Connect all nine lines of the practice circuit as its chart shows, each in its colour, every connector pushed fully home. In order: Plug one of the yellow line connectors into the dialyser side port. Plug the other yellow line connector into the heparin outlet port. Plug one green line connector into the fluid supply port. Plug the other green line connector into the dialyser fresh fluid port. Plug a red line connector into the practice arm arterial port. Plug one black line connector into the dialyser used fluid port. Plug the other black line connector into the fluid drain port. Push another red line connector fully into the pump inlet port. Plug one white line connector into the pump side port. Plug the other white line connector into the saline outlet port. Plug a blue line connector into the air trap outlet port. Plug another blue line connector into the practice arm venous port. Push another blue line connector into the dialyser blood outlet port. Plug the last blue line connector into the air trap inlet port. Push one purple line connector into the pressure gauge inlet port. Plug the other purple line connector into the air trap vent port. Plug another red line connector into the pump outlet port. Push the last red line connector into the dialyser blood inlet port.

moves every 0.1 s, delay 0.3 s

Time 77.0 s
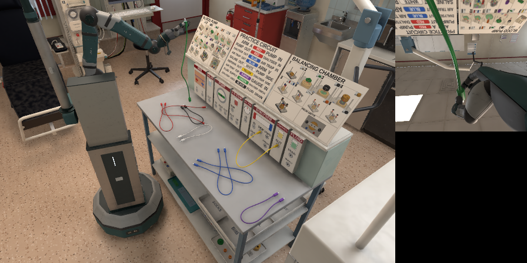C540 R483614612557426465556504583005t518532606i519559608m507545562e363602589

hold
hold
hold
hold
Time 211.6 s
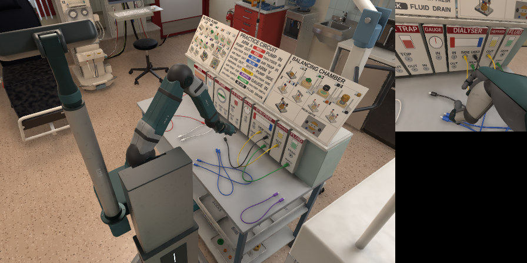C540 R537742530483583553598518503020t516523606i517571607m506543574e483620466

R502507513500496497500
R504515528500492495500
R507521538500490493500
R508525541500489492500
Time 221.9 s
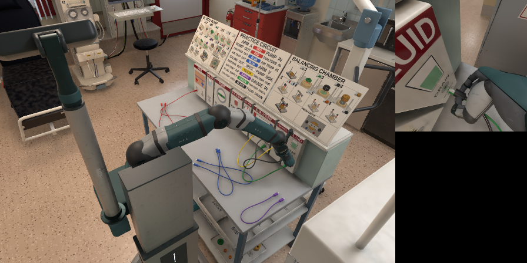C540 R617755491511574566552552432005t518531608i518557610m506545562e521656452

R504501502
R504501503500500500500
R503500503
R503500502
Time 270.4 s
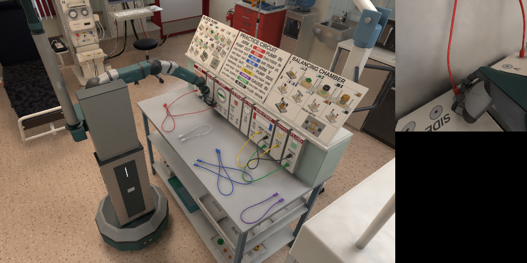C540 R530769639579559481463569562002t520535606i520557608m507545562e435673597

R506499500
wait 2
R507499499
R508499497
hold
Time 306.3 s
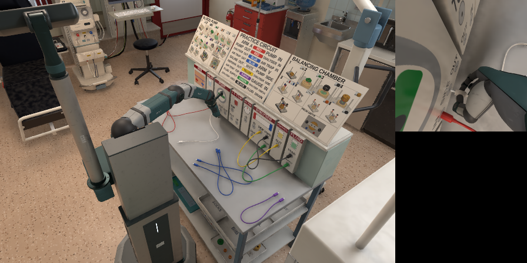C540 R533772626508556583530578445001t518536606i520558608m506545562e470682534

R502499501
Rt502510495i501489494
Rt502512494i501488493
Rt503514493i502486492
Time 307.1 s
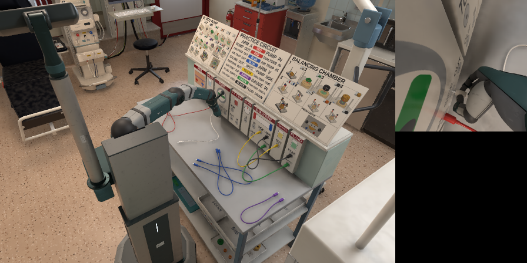C540 R534771627508556583530578445000t517536605i519558607m506545562e470684534

R504496502
R504495503
R504495504
R505495505
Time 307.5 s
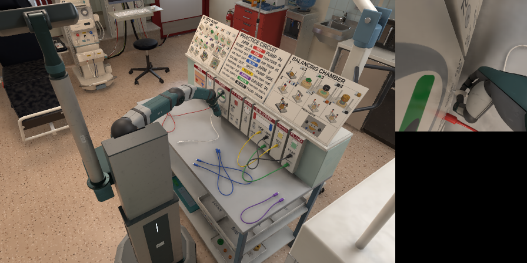C540 R534771627508556583530578444000t517536605i519558607m506545562e470685534

R506495505
R507495505
R507496505
hold
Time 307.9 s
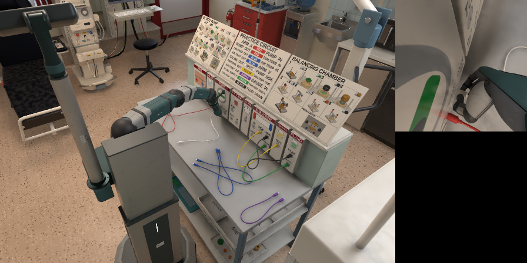C540 R535770628508556582529578444000t518537605i518558607m506545562e470688534

Rt503517490i504482489
R504495503
Rt502515492i503484491
R502495502t501506497i501493497
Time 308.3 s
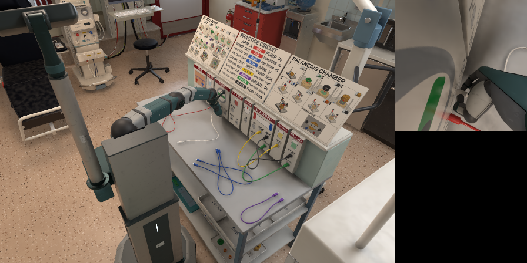C540 R536771628508556582529578444000t517537604i518558607m506545562e470691534

R501495500500499500500t501499500i500499500
R500496500t501497500i500502500
R499497500t501495500i500503499
R497498500t500492501i499507498m500499504
R497498499t500492502i499507498m500499506
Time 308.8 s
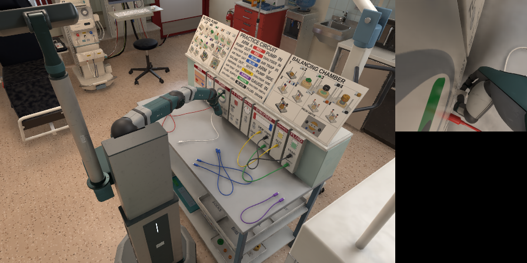C540 R536770628508556582529578444003t517536605i518561609m506545562e470688534

Ri499506499m500500506
Ri500502501m500500506
Ri500499501m500499505
Rt500499500m500499504
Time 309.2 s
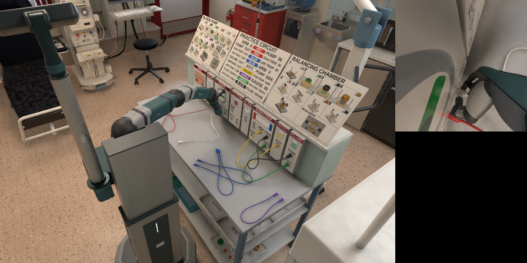C540 R535769628508556582530578444014t517527606i517569607m506544568e470686534

Rm500499503
R500500499t500499500i500501500
R498497494t500499500i500501500m500500502
R494492488
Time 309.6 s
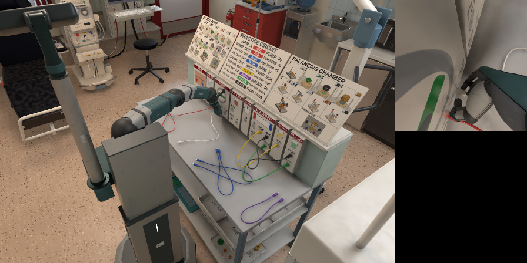C540 R535769628508556582530578444015t517526606i517568608m506543573e470686534

R487483482
R479477478500499500500
R471472476499496499500
R467470476499493498500
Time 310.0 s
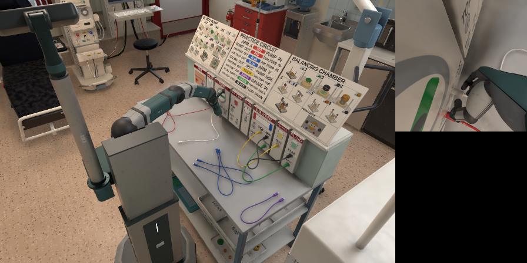C540 R532766623508556582530578444016t517525606i517569608m506543575e470673533

R469475478498489496500
R474483481497485494500
R480488483496483493500
R484490484496482492500
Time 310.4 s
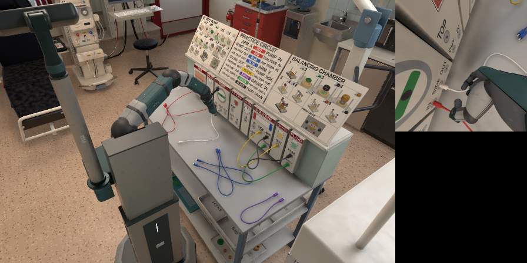C540 R521755614504556583536577447016t517525606i517569608m506543575e464649528

R486491485496483492500
R486492487496483492500
R487494488496483492500
R489495488496483492500
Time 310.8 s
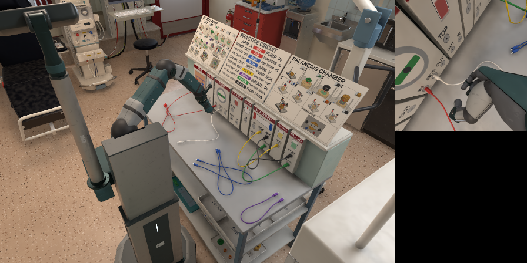C540 R512750606488561578559568456016t517525606i517569608m506543575e461639523

R490495488497484492500
R490495488497484492500
R489496489496483491500
R489497490496483491500
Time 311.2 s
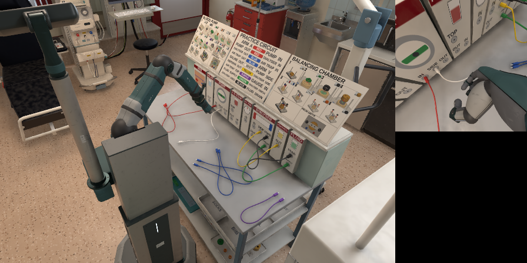C540 R507748601479566572574559468016t517525606i517569608m506543575e459634520

R489497490496484491500
R489496489496484491500
R489496489496484491500
R489497489496484491500
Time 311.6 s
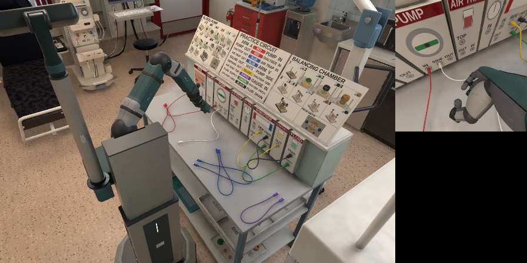C540 R502746595471574560588545487016t517525606i517569608m506543575e457629517

R490498489496484491500
R490499488495484491500
R490500488495484491500
R489501489496485491500
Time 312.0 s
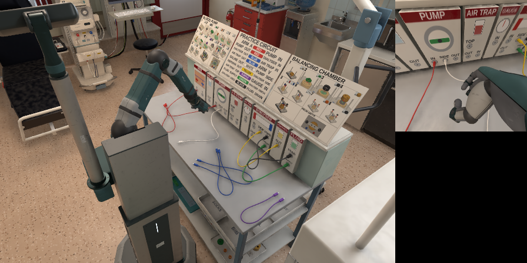C540 R497745589468581549594532507016t517525606i517569608m506543575e455626514

R492500493497490494500
hold
hold
R500500501500500500500
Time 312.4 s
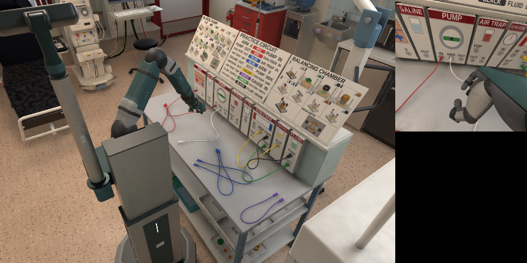C540 R494746585470587538594522524016t517525606i517569608m506543575e453623512

R499500500
R496501497499495497500
R493501493497488493500
R491501490496485491500
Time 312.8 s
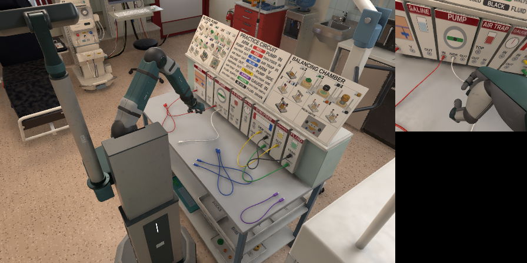C540 R493746584470588536594521527016t517525606i517569608m506543575e453623512

R491501489495484490500
R491501489495484490500
R490502489495484490500
R490503489496485490500
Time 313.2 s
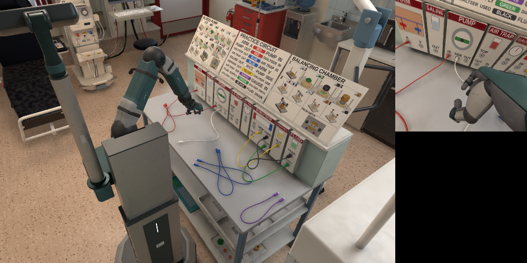C540 R490746579475594524588511546016t517525606i517569608m506543575e452622511

R490504489496485490500
R489505489495485490500
R489506490495484490500
R490506490495485490500
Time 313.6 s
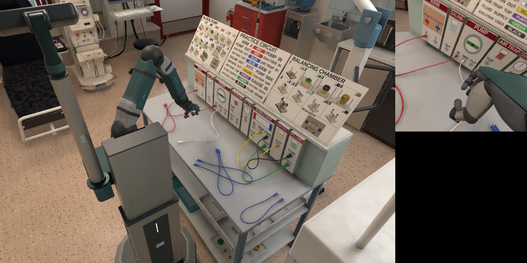C540 R487748575484598515578503562016t517525606i517569608m506543575e450620510

R490505490495485490500
R490505490495485490500
R490506489496485490500
R490507489496485490500
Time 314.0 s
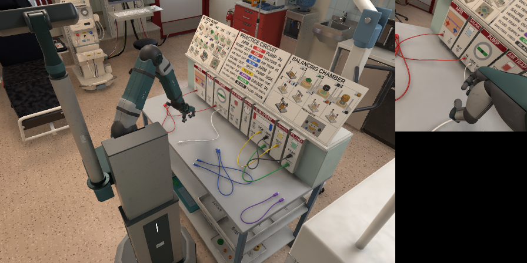C540 R482751569498600505559497580016t517525606i517569608m506543575e449619510

R490508490495485490500
R491510490495485489500
R490512490496485489500
R490514490496485489500
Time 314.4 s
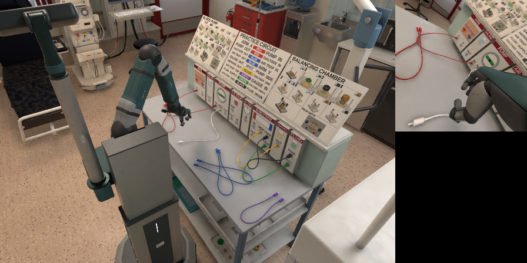C540 R479753565512599500542495591016t517525606i517569608m506543575e448620511

R490517490495485489500
R490522489495485490500
R490528489496486490500
R492535492497489491500
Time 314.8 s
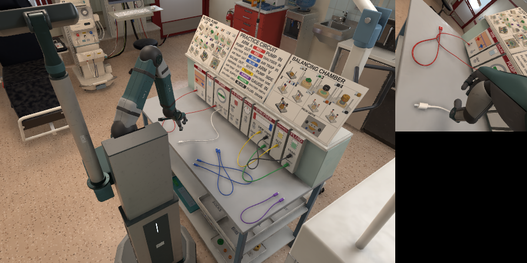C540 R476759560528596498519496598016t517525606i517569608m506543575e449623515

R495539496498492494500
R498535499499496497500
R500527499
R500515499500500500500
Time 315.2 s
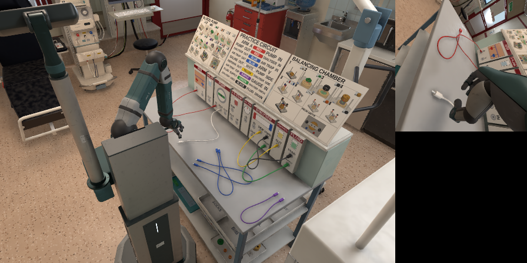C540 R473775557541591500502500600016t517525606i517569608m506543575e454635525

hold
hold
hold
R499507501
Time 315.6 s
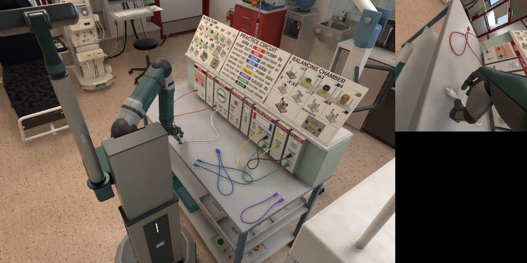C540 R473781556541591500501500600016t517525606i517569608m506543575e456643529

R498513501
R498514501
R498512501
R499509500500500500500
R499506500
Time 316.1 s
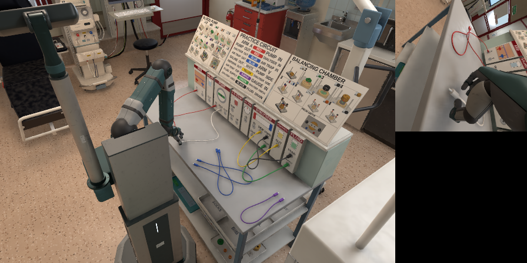C540 R473784557541591500501500600016t517525606i517569608m506543575e457647531

R499504500
hold
hold
Rt501505500i500496501
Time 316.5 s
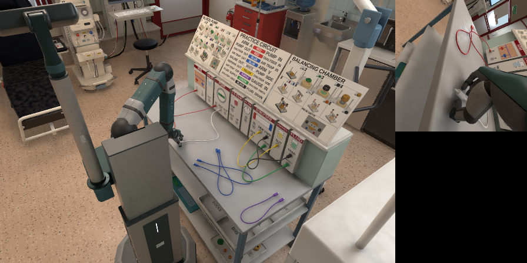C540 R473787557541591500501499600016t517525606i517569607m506543575e457650533

hold
hold
Ri500496501
Ri500496501
Rt500497501i500496501
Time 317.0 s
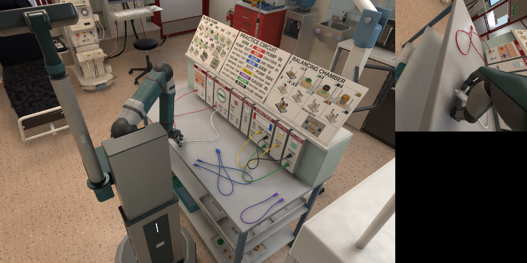C540 R472787557541591501501499600011t517529606i517566607m506543575e457650533

Ri500496501
Ri500496501
Ri500496501
Rt500498500i500496501
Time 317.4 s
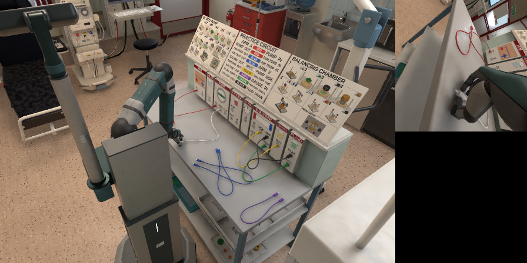C540 R472787557541591501501499600009t517529606i518563607m506543575e457650533

Ri500496501
R499504498i500496501
Ri500496501
Ri500496501
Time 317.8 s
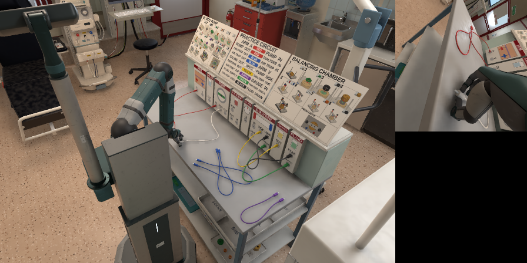C540 R472787557541591501501499600008t517528606i518558607m506543575e457649533

hold
Rt500503500i500499500m500500499
Rt501506498i501497498m500500497
Rt501508497i501495497
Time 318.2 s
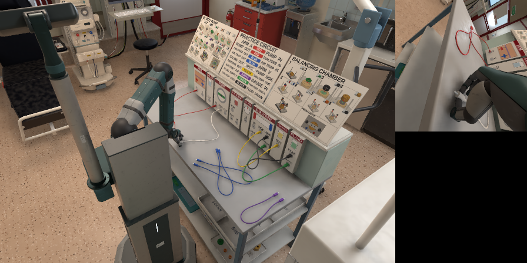C540 R472787558541591501501499600008t517527606i519555607m506543575e457650533

Rt501506498m500500497
Rt500505499i501493498m500500497
Rm500500497
Rm500500497
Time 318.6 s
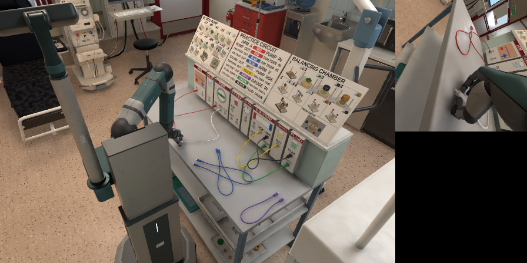C540 R472787557541591501501499600002t518532605i519555606m507543572e457650533

Rm500500497
hold
Rt499502498i502491496m500500497
hold
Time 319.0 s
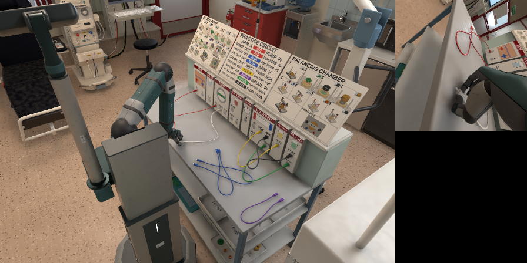C540 R472787557540591501501499600002t518533606i519556607m507544567e457649533

Rm500500497
hold
hold
R500504498499504504500m500501499
R501504498499508508500
